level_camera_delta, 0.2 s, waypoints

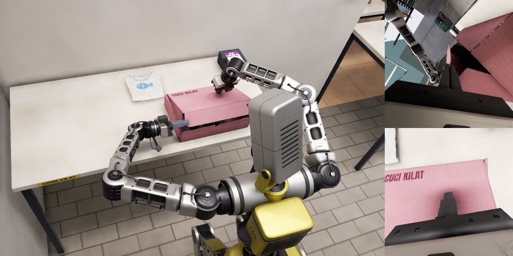R 220 1060 1106, -15 94 30, 89 0 45, 0. L 73 1063 908, 94 1 34, -30 48 82, 2. Base. Camera 1196, 7 77 64, 100 -9 0

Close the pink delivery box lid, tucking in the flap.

R500504499500500500500 L499509504518500506498 B500500500
